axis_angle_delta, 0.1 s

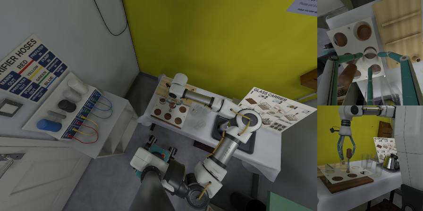R 511 91 147, 0 0 -100, 74 -67 0, 56, tips 0 -32 199, 30 18 199, -30 18 199. Base. Camera 135 23 994, 31 18 -93, 48 -88 0

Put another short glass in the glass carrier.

position: 0.1 0.0 -2.4; gripper: 4.1; thumb: 0.0 1.2 -0.3; index: -1.8 -0.8 -0.4; middle: 1.9 -0.9 -0.5
base: 0.0 0.0 0.0
